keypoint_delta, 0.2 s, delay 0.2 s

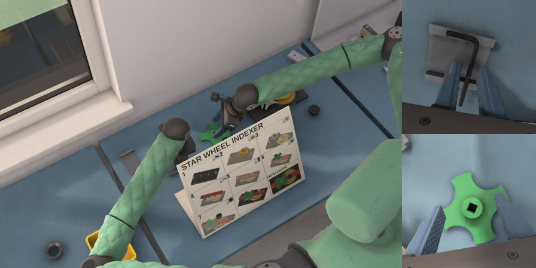R 35 1587 1054, -49 87 0, 1 0 100, 62. L -94 1624 926, 0 100 -1, 90 0 43, 22. Base. Camera 1647, -1 84 54, 100 1 0

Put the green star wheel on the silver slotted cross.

R500500500 L482434475498501501500501497 B500500500
